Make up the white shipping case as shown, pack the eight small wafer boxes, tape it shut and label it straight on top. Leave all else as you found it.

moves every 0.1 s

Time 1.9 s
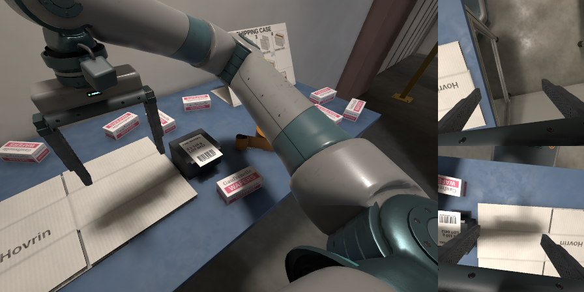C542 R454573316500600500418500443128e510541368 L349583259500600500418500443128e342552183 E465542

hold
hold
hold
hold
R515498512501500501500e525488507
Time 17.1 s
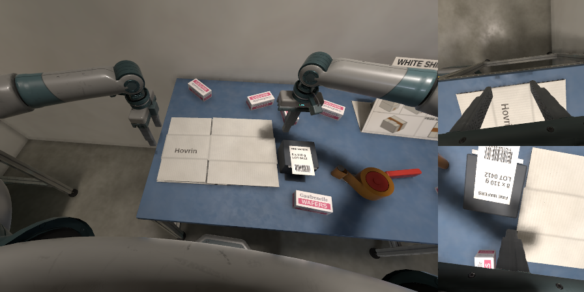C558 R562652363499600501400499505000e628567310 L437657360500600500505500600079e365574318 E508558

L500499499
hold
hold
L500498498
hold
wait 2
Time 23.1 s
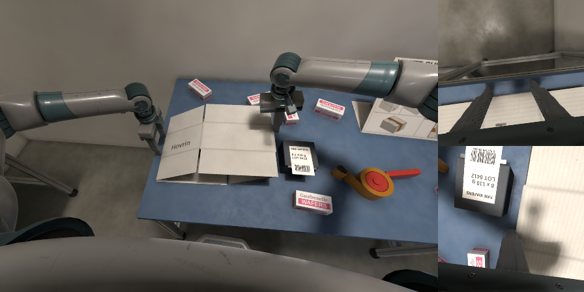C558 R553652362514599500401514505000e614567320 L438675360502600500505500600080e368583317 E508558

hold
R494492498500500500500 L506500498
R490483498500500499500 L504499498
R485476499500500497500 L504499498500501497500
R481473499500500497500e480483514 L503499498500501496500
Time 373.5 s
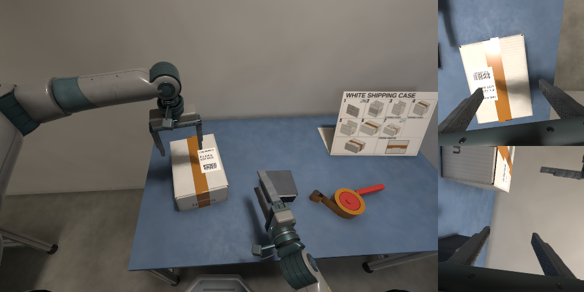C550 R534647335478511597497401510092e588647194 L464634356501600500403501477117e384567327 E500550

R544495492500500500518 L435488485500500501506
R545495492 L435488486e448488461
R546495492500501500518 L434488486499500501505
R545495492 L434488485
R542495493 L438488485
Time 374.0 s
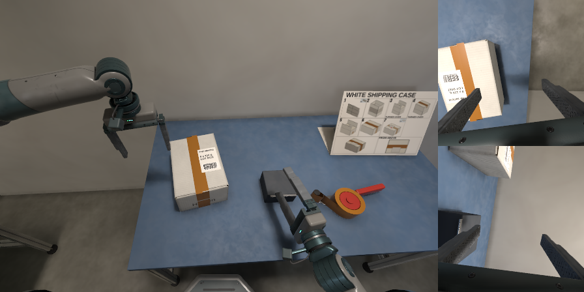C550 R553644332478511597497401511128e603638189 L437628351500600500403500477128e362562310 E500550

R530496495 L456491488
R517498497 L476495493
hold
hold
hold
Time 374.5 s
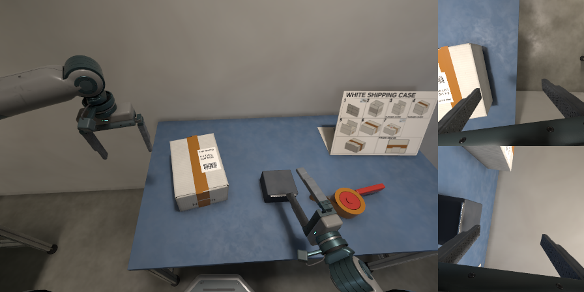C550 R560644331478511597498401511128e608635187 L425626348500600499403500477128e354560302 E500550

L501499499
hold
hold
L501499499
hold
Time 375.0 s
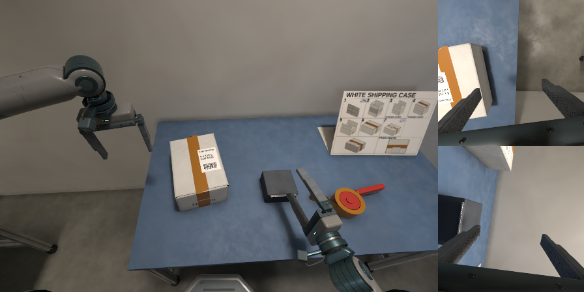C550 R561644331479511597497401511128e607635187 L425626348500600499403499477128e355560302 E500550

hold
hold
hold
hold
L501499499
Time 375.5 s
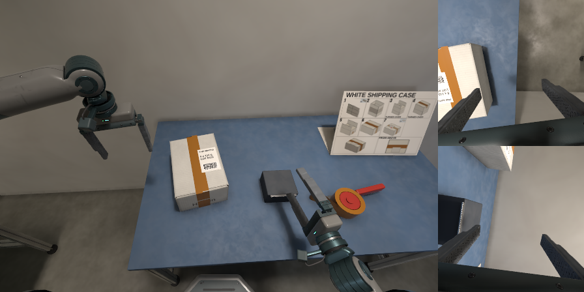C550 R560644331479511597497401511128e607635187 L425626348500600499403499477128e355560302 E500550

done
